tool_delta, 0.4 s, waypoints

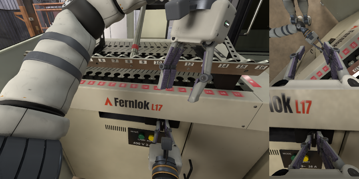R 103 317 306, 17 0 99, 98 -4 -17, 15. L 97 111 219, -15 98 -11, -58 0 82, 59. Camera 1060, 0 47 88, 100 0 0

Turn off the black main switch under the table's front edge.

R498500499500500496513
